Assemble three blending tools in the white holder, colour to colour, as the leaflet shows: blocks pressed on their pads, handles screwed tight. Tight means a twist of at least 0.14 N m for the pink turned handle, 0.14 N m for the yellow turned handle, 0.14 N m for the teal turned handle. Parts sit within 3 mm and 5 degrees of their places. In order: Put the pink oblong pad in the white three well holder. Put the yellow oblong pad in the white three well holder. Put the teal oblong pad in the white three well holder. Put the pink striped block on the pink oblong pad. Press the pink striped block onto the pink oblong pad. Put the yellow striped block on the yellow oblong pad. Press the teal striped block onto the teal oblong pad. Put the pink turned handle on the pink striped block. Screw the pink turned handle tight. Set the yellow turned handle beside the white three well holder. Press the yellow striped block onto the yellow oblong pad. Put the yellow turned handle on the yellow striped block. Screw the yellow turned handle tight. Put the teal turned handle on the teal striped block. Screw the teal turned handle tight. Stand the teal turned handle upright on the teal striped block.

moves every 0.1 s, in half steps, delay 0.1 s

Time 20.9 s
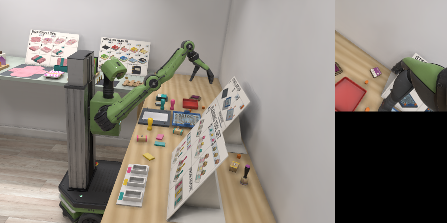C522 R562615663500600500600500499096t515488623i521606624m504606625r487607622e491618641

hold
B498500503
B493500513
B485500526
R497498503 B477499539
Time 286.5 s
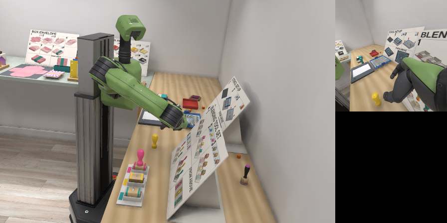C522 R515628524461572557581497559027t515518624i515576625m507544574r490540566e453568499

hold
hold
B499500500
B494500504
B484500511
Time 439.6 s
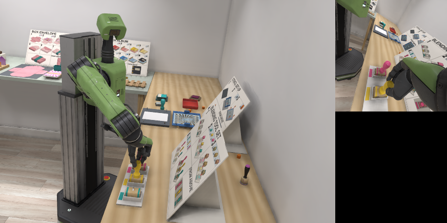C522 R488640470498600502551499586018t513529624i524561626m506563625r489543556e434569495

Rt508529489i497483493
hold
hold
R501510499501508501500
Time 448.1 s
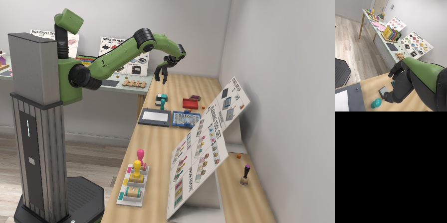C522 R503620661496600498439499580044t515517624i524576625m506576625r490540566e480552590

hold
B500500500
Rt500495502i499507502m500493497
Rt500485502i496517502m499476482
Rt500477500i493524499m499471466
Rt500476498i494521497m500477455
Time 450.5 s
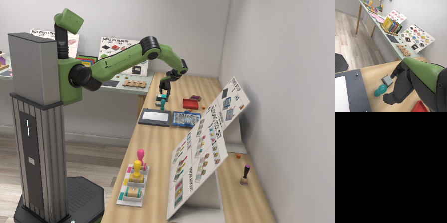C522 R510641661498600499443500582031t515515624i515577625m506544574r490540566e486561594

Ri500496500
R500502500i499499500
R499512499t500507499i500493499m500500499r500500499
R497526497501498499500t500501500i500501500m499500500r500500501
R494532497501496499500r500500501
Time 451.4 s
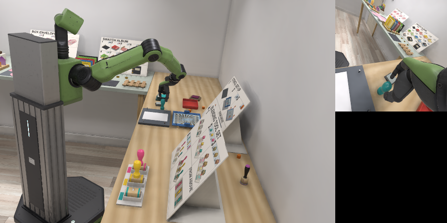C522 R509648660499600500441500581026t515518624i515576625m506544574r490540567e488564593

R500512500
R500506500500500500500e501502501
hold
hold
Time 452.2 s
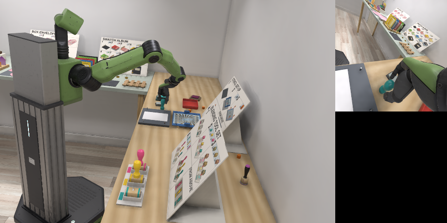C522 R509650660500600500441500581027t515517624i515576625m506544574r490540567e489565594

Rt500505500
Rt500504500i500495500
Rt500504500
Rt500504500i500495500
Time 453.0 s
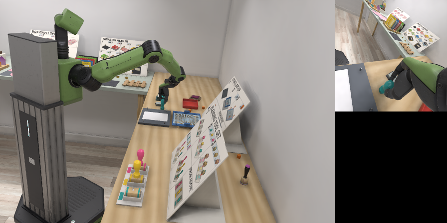C522 R509650660500600500441500581014t515526625i515566626m506544574r490540566e489565594

Rt501512497i502489497m500500497r500500497
Rt501513497i502489497r500500497
Ri501488497m500500497r500500497
R501494501t501513497m500500497r500500497
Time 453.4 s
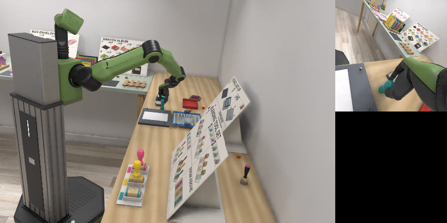C522 R509650660500600500441500581013t515527624i516565625m506544572r490540563e489565594

R501480501499500501500m500500497r500500497
R504462504m500500497r500500497
R507444504499498501500
R516428496499488499500m500500497r500501497
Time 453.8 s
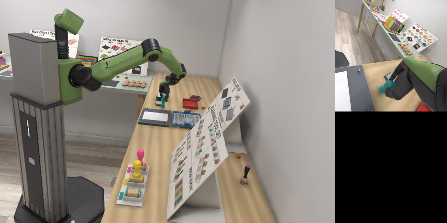C522 R510645660499600499441500581013t515527624i515565625m507544568r490540560e488563594

R527414485499474496500
R533406477500466494500m500500497r500501498
R532404472500464494500
R526406469499464496500m500501498r500501499
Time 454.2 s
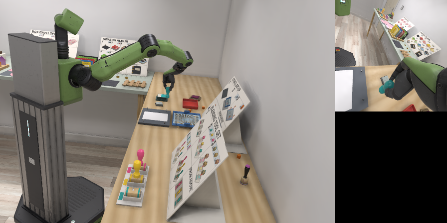C522 R515627657502600499427502569013t515527624i515565625m507544565r490541557e485559596

R519408468499464496500
R512420472499470496500
R505440479499478499500
R500464489499486499500
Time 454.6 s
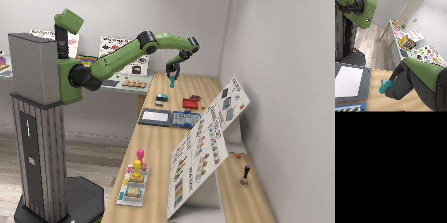C522 R519608650506600500413505549013t515527624i515565625m507545563r490542556e482556600

R499486496
hold
hold
hold
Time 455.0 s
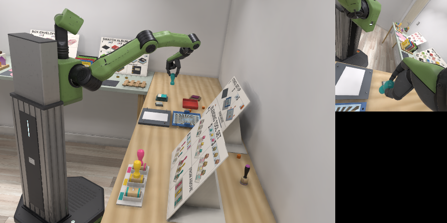C522 R519606650506600500412505546013t515527624i515565625m507545563r490542556e482556601

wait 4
B500500496
B500500485
B500500470
R500500497 B500500454
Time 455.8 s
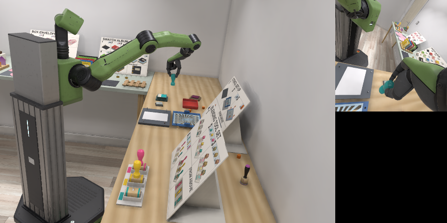C522 R521606644506600500414505550013t515527624i515565625m507545563r490542556e482556597

R501500496 B500500441
B500500432
B500500428
R499498499500502500500t500512497i502487496m500500499r500501499 B500500427
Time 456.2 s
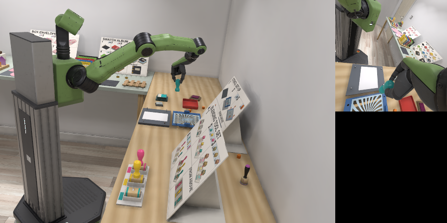C522 R527606615506600499424505565013t515527624i515565625m507545563r490542556e479556576

B500500430
R499500499500500500500 B500500437
R499500501 B500500448
B499500461
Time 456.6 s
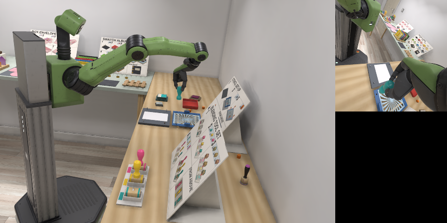C522 R526606585505600498438505578013t515527624i515565625m507545563r490543555e473556556

B499500477
B500500490
R500500506 B503500493
B507500487
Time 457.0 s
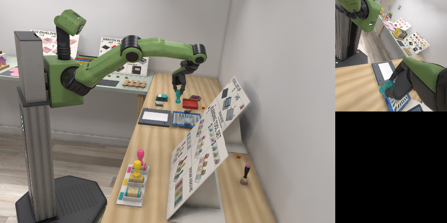C522 R525606578505600498442505581013t515527624i515565625m507545563r490543555e471556551

B511500477
R501500499 B515499467
R500500497 B519499458
B522499452
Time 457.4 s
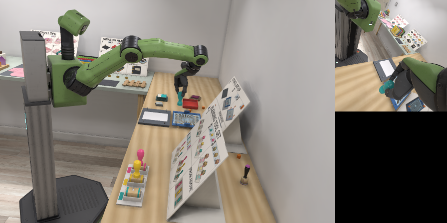C522 R528606569505600497448505585013t515527624i515565625m507545563r490543555e471556547

R501500499 B525499446
B529498438
B532498431
B533498427
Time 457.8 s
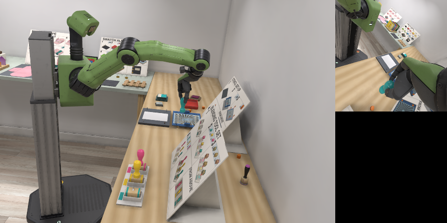C522 R530606547504600496464505593013t515527624i515565625m507545563r490543555e470556536

B535498423
B537497419
B538497415
B538497415
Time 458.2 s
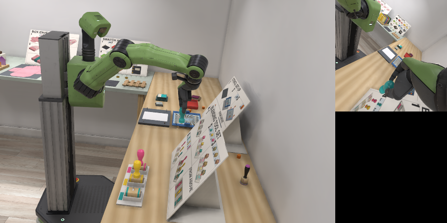C522 R526606514503600495489505599013t515527624i515565625m507545563r490543555e465556517

R499500499 B538497416
B538497416
B537497417
B536497420
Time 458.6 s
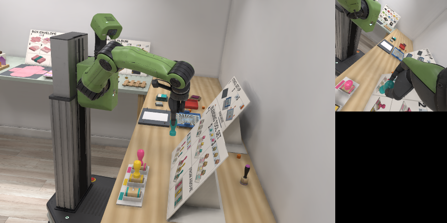C522 R516606488502600495510505599013t515527624i515565625m507545563r490543555e458556506

Rt501509498i502492498 B534497424
Rt501505499i501495499r500500501 B532497430
Rm500500502r500499502 B530498435
B527498442
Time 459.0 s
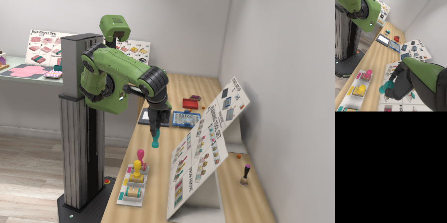C522 R501606465501600495532505595014t515526624i516565625m507545563r490543556e448556495

Rt500506499m500499503r500499502 B524498448
B520498455
R500498503 B517499463
B513499472
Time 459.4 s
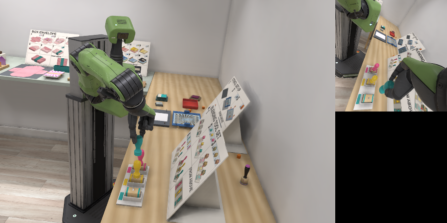C522 R488606451500600495546505589013t515526624i515566625m507544565r490542558e440556489

B509499479
R501500501 B504499488
R501500501
hold
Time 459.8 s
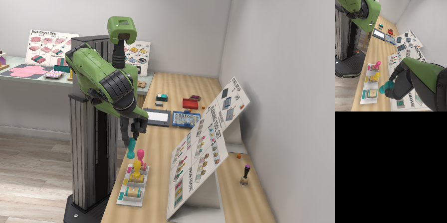C522 R484606448500600494550505587013t515526624i515566625m507544566r490542558e436556487

hold
hold
R504520499500504500500 B500500500
R507542499503508500500
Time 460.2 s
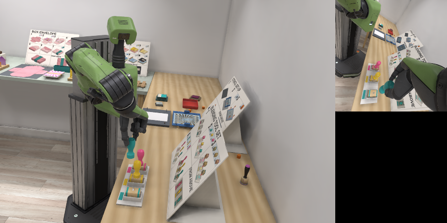C522 R484607448500600494551505586013t515526624i515566625m507544566r490542558e436556486

R511574500506514500500
R514596503506518500500
R514604512504516499500t501507499
R512596516503508500500t501508498i500493498
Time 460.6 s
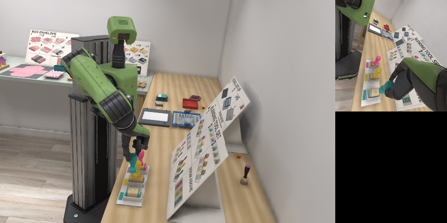C522 R486623448499600498559503581013t515526624i515566625m507544566r490542558e435559484

R507570513500494500500t501509498i501492498m500501499r500501499
R503544506499484501500t501510497i501490497m500501498
R501522501499482501500t501508498i501491498r500501498
R500512500499486501500t501505499i501495499r500500499
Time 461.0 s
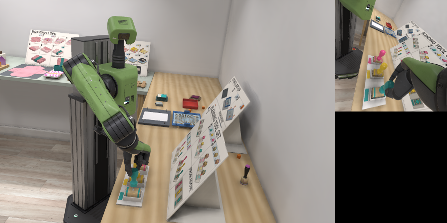C522 R488636450498600498554503584013t515527624i515565625m507545564r490543557e436563481

R500504500m500500501r500499500
Rr500499502
hold
hold
hold
